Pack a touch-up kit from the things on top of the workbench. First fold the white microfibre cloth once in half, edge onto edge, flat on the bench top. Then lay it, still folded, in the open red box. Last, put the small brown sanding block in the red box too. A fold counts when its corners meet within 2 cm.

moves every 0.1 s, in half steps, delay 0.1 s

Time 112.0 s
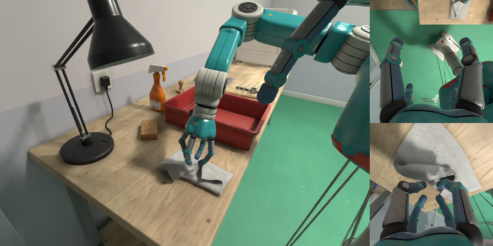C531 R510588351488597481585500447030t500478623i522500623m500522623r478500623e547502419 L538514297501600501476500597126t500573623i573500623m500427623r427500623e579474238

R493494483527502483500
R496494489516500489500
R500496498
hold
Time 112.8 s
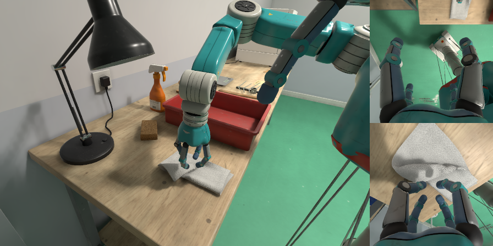C531 R509588348499600500583501444030t500478623i522500623m500522623r478500623e540502406 L538514297501600501476500597126t500573623i573500623m500427623r427500623e579474238

R514512497505532505500t500507497i490500496m500490496r510500496
R514514499505534505500t500514493i481500490m500481490r519500490
R514514499505534505500t500501500i499500500m500499500r501500500
R512514500505532505500t500504499i492500497m500492497r508500497
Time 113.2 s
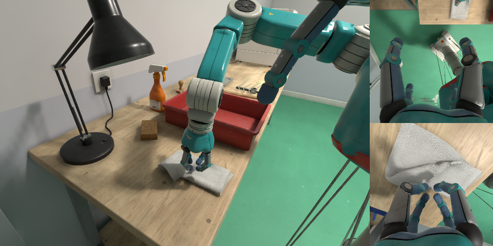C531 R511591348497600505566506425012t500486620i512500620m500512620r488500620e540502403 L538514297501600501476500597126t500573623i573500623m500427623r427500623e579474238

R512514500505532505500t500495504i507500505m500507505r493500505
R510516500503526504500t500500501i499500501m500500501r500500501
R510520498502518502500t500508496i488500494m500488494r512500494
R508524498500510502500t500501500i500500501m500499500r500500501
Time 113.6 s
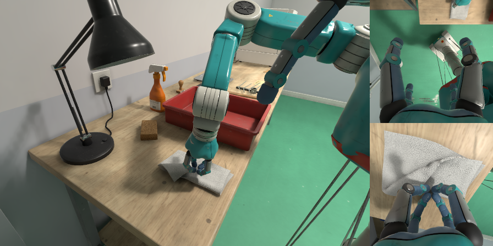C531 R514595348495599509547510413011t500486622i511500621m500511621r489500621e539503401 L538514297501600501476500597126t500573623i573500623m500427623r427500623e579474238

R504524499t500506498i492500496m500491496r508500496
R502514502500500500500t500495504i508500504m500507504r492500504
Rt500496503m500506503
hold
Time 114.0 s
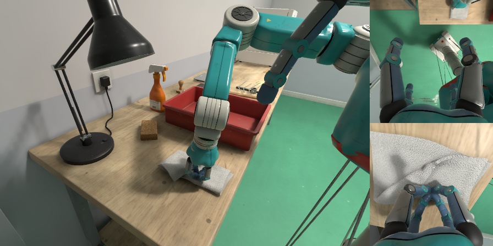C531 R514600348495599509543511411005t500490621i507500620m500508620r493500620e538506400 L538514297501600501476500597126t500573623i573500623m500427623r427500623e579474238

hold
R502498500t500499500m500503501
Rm500503501
Rm500503501
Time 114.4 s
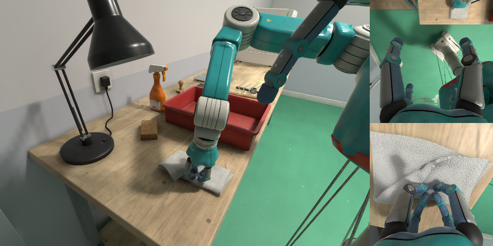C531 R514600348495599510544511411014t500486623i513500623m500513623r487500623e538506400 L538514297501600501476500597126t500573623i573500623m500427623r427500623e579474238

R502500500m500503501
Ri502500500m500503501r498500500
Rm500504501
R502500502r498500501
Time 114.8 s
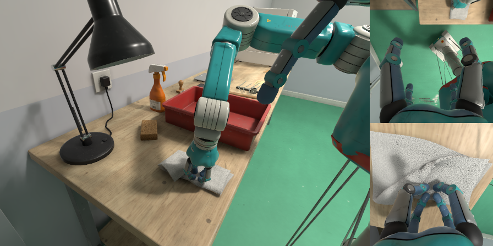C531 R514601348495599510544511411014t500485623i513500623m500513623r487500623e538506399 L538514297501600501476500597126t500573623i573500623m500427623r427500623e579474238

R500500502t500497500i505500501m500507501r494500501
R501498504i506500501m500508502
R499498506t500495500i509500501m500511502r491500501
R499500506t500496500i509500501m500511502r491500501
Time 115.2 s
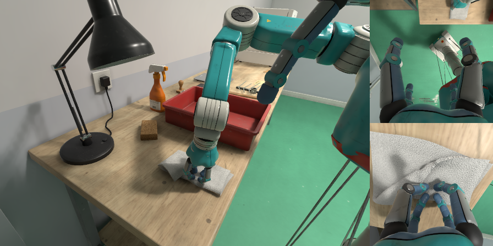C531 R514601348495599510544511411018t500484623i516500623m500515622r484500623e538507400 L538514297501600501476500597126t500573623i573500623m500427623r427500623e579474238

R499500506t500494501i510500501m500513502r489500501
R499498506t500496501i509500501m500513502r490500501
R499498506t500494500i510500500m500516501r489500500
R499500506i508500500m500514501r491500500
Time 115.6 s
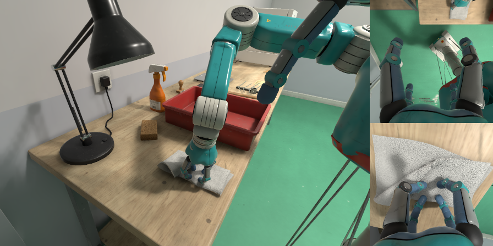C531 R514601349495599509544511411030t500478624i524500623m500522623r476500623e538506401 L538514297501600501476500597126t500573623i573500623m500427623r427500623e579474238

R499500506t500494500i509500500m500516501r490500500
R499498506t500496500i507500500
R499500506t500495500i508500500m500515501r492500500
R499500506
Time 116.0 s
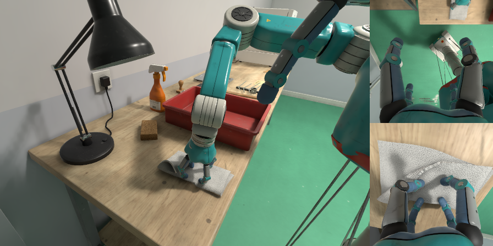C531 R513600351495599509544511411045t500472623i533500623m500531622r466500623e539506402 L538514297501600501476500597126t500573623i573500623m500427623r427500623e579474238

R499500506t500495500i506500500m500514501r494500500
R499500504m500512501
R499500506t500494500i505500499m500513500r495500500
R499500506t500496500m500511501
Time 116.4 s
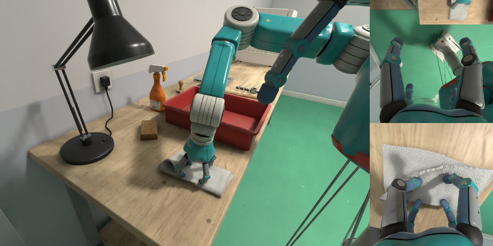C531 R512600352495599509544510411057t500467623i539500623m500538622r461500623e539506403 L538514297501600501476500597126t500573623i573500623m500427623r427500623e579474238

R501500506t500494500i501500500m500512500r496500500
R501500506i499500501m500510501r500500501
R499500506500500500500t500495500i501500501m500512501r500500501
R499500506m500510501
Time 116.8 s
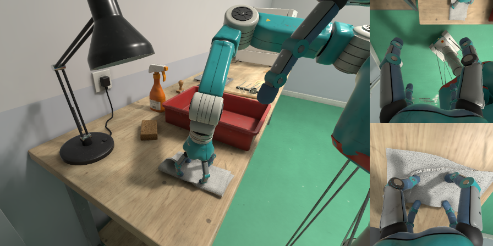C531 R512600353495599509544510411070t500461623i541500623m500545622r457500623e539506403 L538514297501600501476500597126t500573623i573500623m500427623r427500623e579474238

R499500506500500500500t500495500i504500500m500511500r497500500
R499502506500500498500t500496500m500509500
R499500506t500494500i505500500m500510499r495500500
R499500506500500500500i504500500
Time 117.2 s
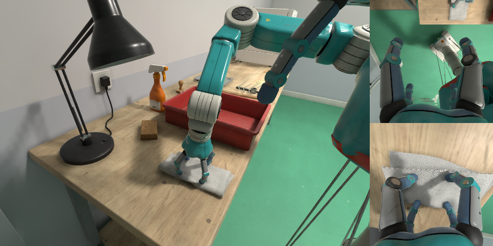C531 R511600354496600508544509411080t500456623i544500623m500550623r456500623e540506405 L538514297501600501476500597126t500573623i573500623m500427623r427500623e579474238

R499500506498500500500t500494500i506500500m500509499r494500500
R499500506t500496500
R499500506t500495500i506500500m500508500r494500500
R499500506m500505500
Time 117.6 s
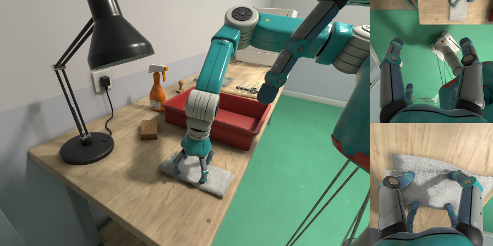C531 R511600356496600507544508410093t500450623i549500623m500557622r451500623e540506406 L538514297501600501476500597126t500573623i573500623m500427623r427500623e579474238

R499500506500500500500t500495500i506500500m500506500r494500500
R499500506
R499500506500500500500t500494500i506500500m500506500r493500500
R499500506m500504500r493500499
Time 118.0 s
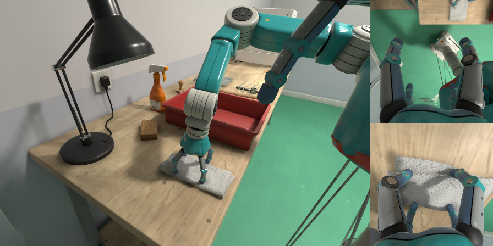C531 R510600357496600506544507410102t500445623i554500623m500561622r446500624e540506407 L538514297501600501476500597126t500573623i573500623m500427623r427500623e579474238

R500500508500500500500t500494500i506500500m500505500r491500499
R500500508r492500499
R499498506t500495500i506500500m500505500r493500500
R499500506i504500500r498500500
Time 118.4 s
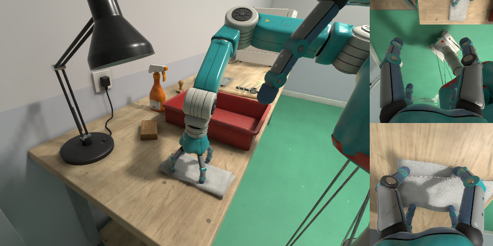C531 R509600358497600506544506410113t500439623i560500623m500566622r438500623e541507408 L538514297501600501476500597126t500573623i573500623m500427623r427500623e579474238

R499500506m500502500
hold
Rm500499501
Rm500497501
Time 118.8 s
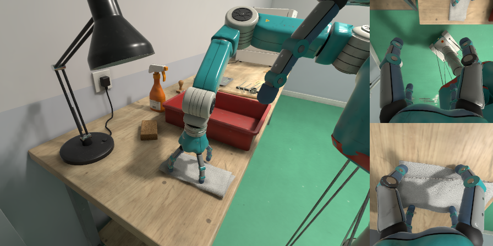C531 R509600359497600506544506410120t500436623i564500623m500569622r435500623e541507409 L538514297501600501476500597126t500573623i573500623m500427623r427500623e579474238

Rm500496501
R502488500500500500500m500495501
R504474499m500495501
R506466497502498500500t500501500i497500500m500495501r504500501
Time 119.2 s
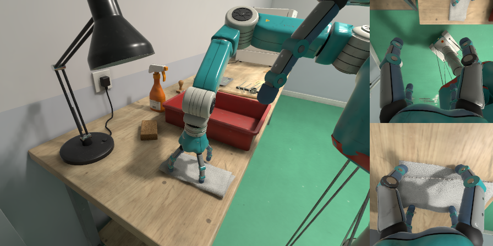C531 R509600359497600505544506410118t500436623i564500623m500567623r436500623e541506409 L538514297501600501476500597126t500573623i573500623m500427623r427500623e579474238

R511466492500494500500t500509501i486500502m500486503r515500502
R516472489500490500500t500504500i496500500m500495500r504500500
R520478488500486498500i501500500m500499500r499500500
R522484488498482498500t500508500i487500500m500487500r513500500
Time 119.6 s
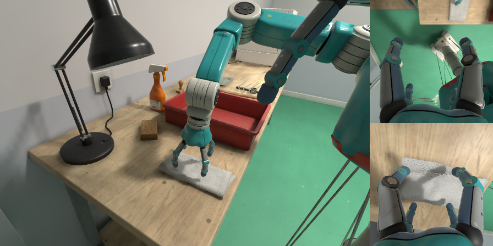C531 R511593357497600505547506412102t500441624i556500624m500557625r444500624e542503410 L538514297501600501476500597126t500573623i573500623m500427623r427500623e579474238

R522488486498482498500t500499499i499500499m500500499r501500499
R522490486498482498500t500502499i498500499m500499499r502500499
R522490486498484498500t500501500i501500499m500502499r499500499
R522488486498484498500t500513500i482500499m500482499r518500499
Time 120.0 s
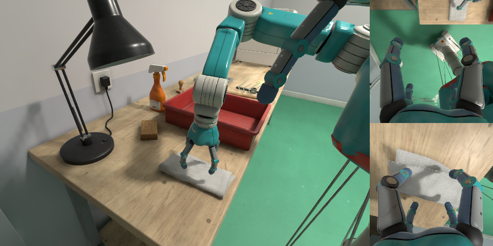C531 R516591355498600504559504419098t500443623i554500624m500554624r447500624e543501411 L538514297501600501476500597126t500573623i573500623m500427623r427500623e579474238

R524488485500482498500t500502500i498500500m500498500r502500500
R524488485500482498500t500504500i497500500m500496500r503500500
R522490486498484498500
R522490486498484498500t500502500i497500500m500496500r503500500
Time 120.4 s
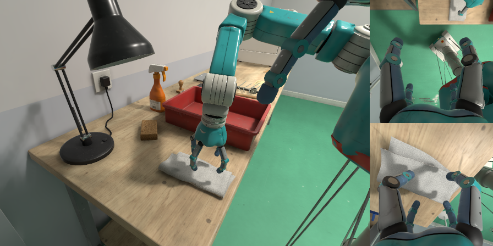C531 R520589351498600502569503427086t500449623i548500624m500548624r453500624e543500410 L538514297501600501476500597126t500573623i573500623m500427623r427500623e579474238

R524490485498482498500t500503500
R524490485500482498500t500508500i496500500r504500500
R522488486500484498500t500504500i496500500m500496500r504500500
R516490489498488498500t500504500
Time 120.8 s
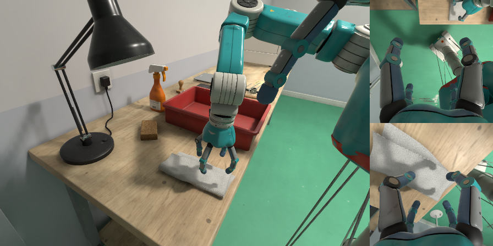C531 R525587348499600501578501437079t500453623i545500624m500545624r455500624e543499410 L538514297501600501476500597126t500573623i573500623m500427623r427500623e579474238

R509494494498494498500t500505499i491500498m500491498r509500498
Rt500514498i480500496m500480496r520500496
Rt500504499i494500499m500494499r505500499
Rt500497501i505500501m500505501r494500501
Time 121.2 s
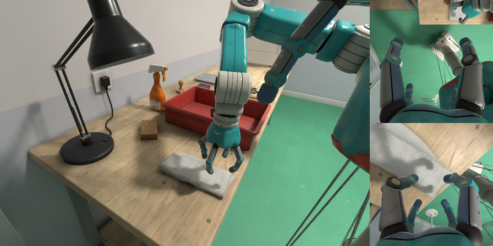C531 R527586347500600500581500441062t500461623i536500622m500537622r464500622e543499409 L538514297501600501476500597126t500573623i573500623m500427623r427500623e579474238

Rt500493501i511500502r489500502
hold
hold
R488500511503498504500t500501500i501500500m500501500r501500500
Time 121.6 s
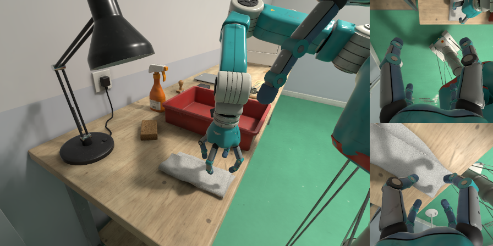C531 R527586347500600500581500441068t500459623i540500623m500540623r460500623e543499409 L538514297501600501476500597126t500573623i573500623m500427623r427500623e579474238

R474500521505498505500t500504500i497500500m500497500r503500500
R457502533505498507500t500507499i489500498m500489498r511500498e503496506
R446504539506496511500t500503500i497500500m500497500r503500500
R439504544509494513500t500506499i492500499m500492499r508500499
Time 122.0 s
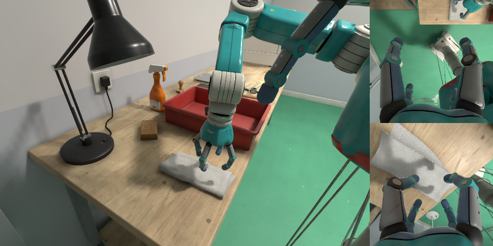C531 R521587351497600503582504442063t500462623i538500623m500538623r462500623e543499410 L538514297501600501476500597126t500573623i573500623m500427623r427500623e579474238

R438506549509496513500t500515496i481500494m500481494r520500494
R436506549509496513500t500502500i497500500m500497500r503500500
R436506547509494513500t500511498i485500496m500485496r515500496
R439508544509496513500t500497502i506500503m500506503r493500503
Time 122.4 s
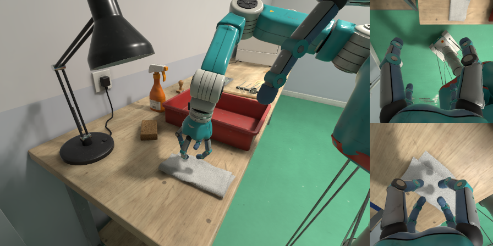C531 R507589360488599508583515446038t500473621i524500620m500524620r476500620e543500412 L538514297501600501476500597126t500573623i573500623m500427623r427500623e579474238

R445512541506496511500t500503500i496500500m500496500r504500500
R450514538506496509500t500497502i507500503m500507503r493500503
R454514535505498507500t500498501i502500501m500503501r497500501
R463512528503498506500t500499501i504500501m500504501r496500501
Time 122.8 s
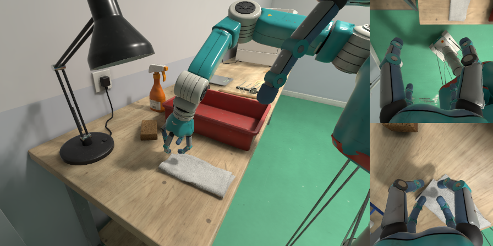C531 R494592370480597513583524450039t500473622i525500622m500525622r475500622e543503412 L538514297501600501476500597126t500573623i573500623m500427623r427500623e579474238

R475508519503498504500
R488502511
R496498503500500502500
R502498500
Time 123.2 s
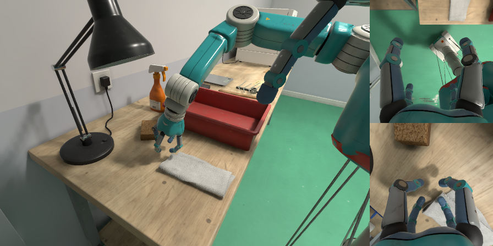C531 R487594374477596515583527451043t500471623i528500623m500528623r472500623e542505412 L538514297501600501476500597126t500573623i573500623m500427623r427500623e579474238

hold
hold
hold
R504506501
R505516503e497504494
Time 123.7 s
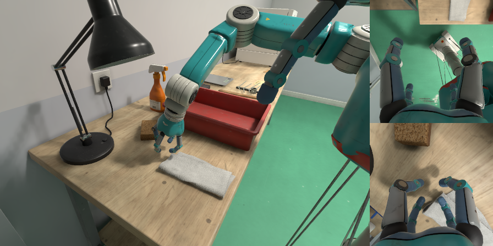C531 R487595374477596514583528451043t500472623i529500623m500528623r472500623e542505412 L538514297501600501476500597126t500573623i573500623m500427623r427500623e579474238

R505520503
R504516501
R504508501498500502500
hold
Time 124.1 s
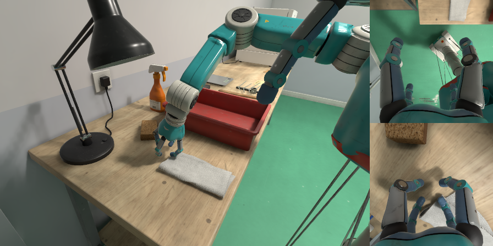C531 R488599374476596514583527451043t500472623i529500623m500528623r472500623e542507411 L538514297501600501476500597126t500573623i573500623m500427623r427500623e579474238

R502498502
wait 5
R502498500
hold
R502500502
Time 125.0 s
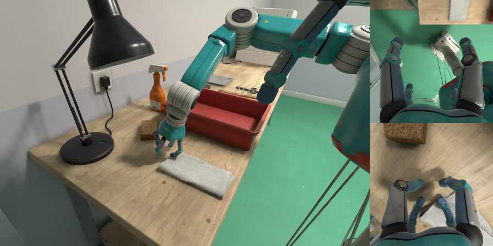C531 R488599374476596514583528451043t500472623i529500623m500528623r472500623e542507411 L538514297501600501476500597126t500573623i573500623m500427623r427500623e579474238

hold
hold
R503498504m500501501
R505498507
R508498511
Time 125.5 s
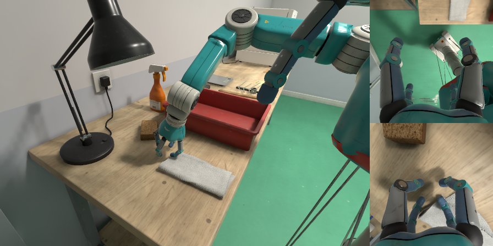C531 R488600375476596514583528451043t500472623i529500623m500528623r472500623e542507412 L538514297501600501476500597126t500573623i573500623m500427623r427500623e579474238

R508498511
R509498513
R509498513
R511500512
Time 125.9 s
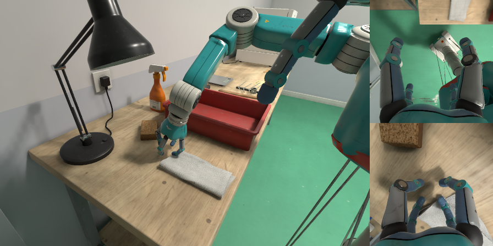C531 R489600377476596514583528451043t500471623i529500623m500528623r472500623e543507414 L538514297501600501476500597126t500573623i573500623m500427623r427500623e579474238

R510498510
R510498510
R508498509
R507498507m500502500
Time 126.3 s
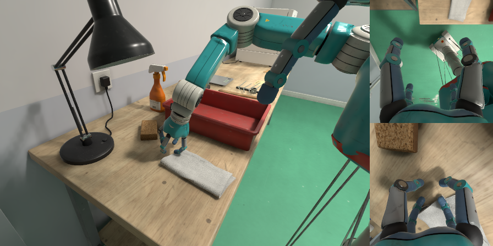C531 R491600379476596514583528451043t500471623i529500623m500528623r472500623e544506416 L538514297501600501476500597126t500573623i573500623m500427623r427500623e579474238

R507498505
R505498503
Rm500503501
hold
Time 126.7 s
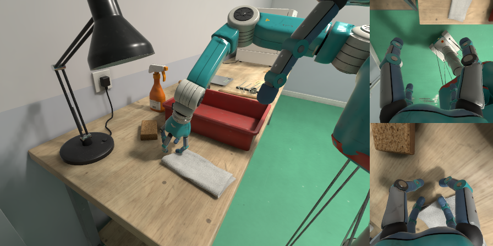C531 R492600380476596514583528451043t500471623i529500623m500528623r472500623e545506417 L538514297501600501476500597126t500573623i573500623m500427623r427500623e579474238

hold
R502482500t500498500i502500501m500505501r497500501
R506466497500502500500t500496500i504500501m500508501r495500501
R520462488497506496500t500495500i505500500m500507500r495500500
R537470479494510491500m500502500
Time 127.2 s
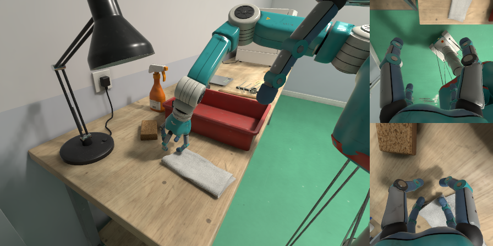C531 R493597380476596514582528450049t500470623i530500623m500532624r470500623e546504418 L538514297501600501476500597126t500573623i573500623m500427623r427500623e579474238

R546482473492514489500t500495500i505500500m500502499r495500500
R551492470489516488500i504500500r496500500
R553496467489518486500t500495500i506500500m500504500r494500500
R555498467489518486500i504500500r496500500
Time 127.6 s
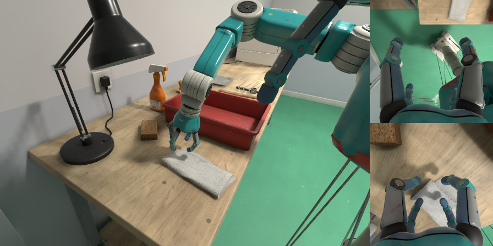C531 R502593374484598510579519441058t500464623i535500623m500535623r465500623e547502419 L538514297501600501476500597126t500573623i573500623m500427623r427500623e579474238

R555498467489518488500t500494500i506500500m500506500r494500500
R551496470489518488500t500496500i504500500m500504500r496500500
R546496475489516488500t500495500i505500500m500505500r495500500
R537498481492512491500m500504500
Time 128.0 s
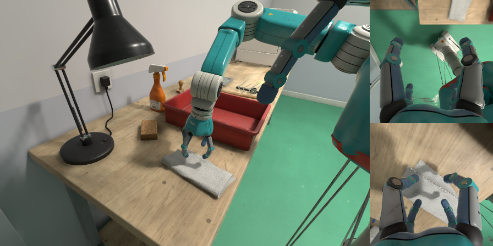C531 R514593368495600504571506430068t500459623i541500623m500541623r459500623e547502420 L538514297501600501476500597126t500573623i573500623m500427623r427500623e579474238

R520498488495506495500
hold
hold
hold
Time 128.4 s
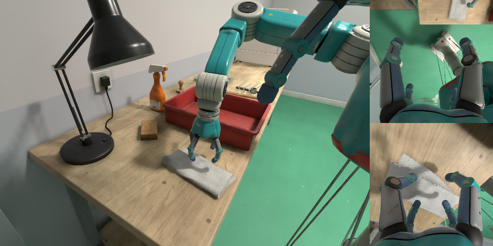C531 R519593365500600500567500426074t500456623i543500623m500544623r456500623e548502420 L538514297501600501476500597126t500573623i573500623m500427623r427500623e579474238

Rt500498500i504500500m500502500r497500500
Rt500491502i513500501m500508502r487500501
Rt500484502i534500496m500518502r466500496
Rt500476500i543500490m500524500r457500490
Rt500482499i536500488m500521498r464500488
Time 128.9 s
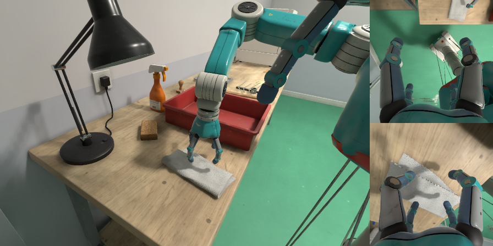C531 R518593365500600500568500426090t500448625i556500624m500552625r444500624e548502420 L538514297501600501476500597126t500573623i573500623m500427623r427500623e579474238

Rt500487498i520500490r480500490
Ri511500492r491500494
Rt500497499i507500494r493500494
Ri505500496
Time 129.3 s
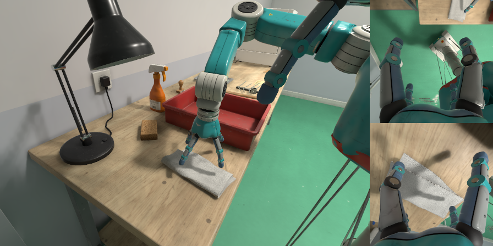C531 R518593365500600500568500426126t500429624i591500613m500572623r409500613e548502420 L538514297501600501476500597126t500573623i573500623m500427623r427500623e579474238

R502502500t500504501m500496502r496500497e497498494
R502510500498500502500t500516504i498500502m500477505r501500501e497502496
R502514500496500503500t500505500i499500500m500496500r499500500e501508504
R502518502496500503500t500502499m500500498e501510504
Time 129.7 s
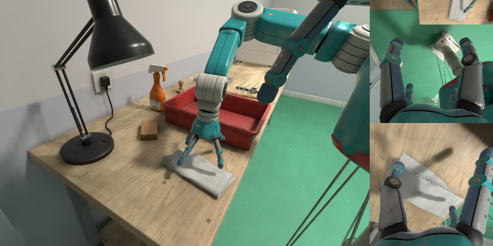C531 R518594364500600500568500426122t500432625i596500609m500567625r404500609e547502420 L538514297501600501476500597126t500573623i573500623m500427623r427500623e579474238

R500516502494500503500t500497497i501500499m500506496e500508502
R502516502494500503500t500501499m500501498
R502516502496500503500t500503499m500498499
R502518500496498503500t500505500m500496500
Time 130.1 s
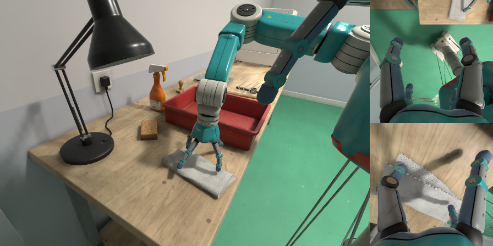C531 R518598365498600496567499426116t500435623i593500611m500565624r404500608e548504421 L538514297501600501476500597126t500573623i573500623m500427623r427500623e579474238

R502512500496498503500m500496500
R502504500t500504501m500492501r501500501
Rt500517501i499500500m500474501r504500503
Rt500501501i502500498m500494501r501500500
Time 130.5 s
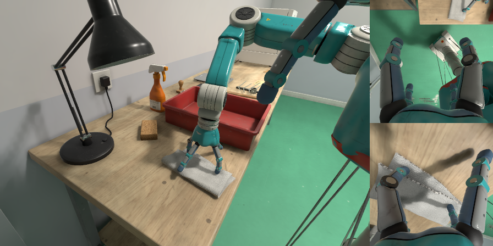C531 R519601364496600494568498427107t500440623i594500610m500561623r404500608e548506421 L538514297501600501476500597126t500573623i573500623m500427623r427500623e579474238

Rt500513500i500500499m500478499r502500502
R500500502t500520497i499500501m500470494r505500504
Rt500515498i496500503m500479497r505500504
Rt500509498i495500504m500489498r505500504
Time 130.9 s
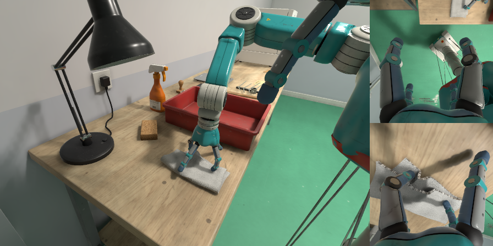C531 R519601364497600494568498427072t500455624i592500613m500540624r406500611e548506421 L538514297501600501476500597126t500573623i573500623m500427623r427500623e579474238

Rt500510498i495500503m500493499r505500504
R502500500t500508499i496500503m500497500r506500504
R502502500t500505500i498500501m500499500
Rt500502501m500500501r502500501
